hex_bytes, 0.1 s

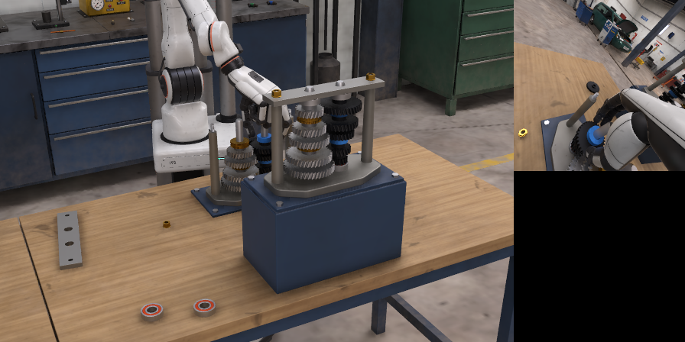R 4 700 1736, -1 100 0, 91 1 -42, 54, tips 21 29 176, 34 104 178, 9 104 178, -14 58 87, -31 55 80. Base. Camera 1676, -1 43 91, 100 2 0

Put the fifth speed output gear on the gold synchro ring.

8008008008008008009B38008008008008008008008008008017F8814800800800800800800
